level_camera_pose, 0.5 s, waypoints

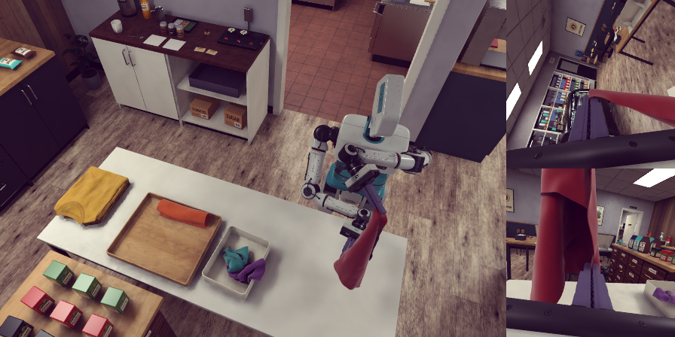R 402 1492 708, -53 0 -85, -85 1 53, 2. L 451 1063 678, 33 18 -93, -47 88 0, 2. Base. Camera 1721, 0 77 64, 100 1 0
R601873427447500415415501553002 L613766420533518407453588500002 B500500500

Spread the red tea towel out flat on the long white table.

R597874428460474412409501541000 L615771417528519406456590505002
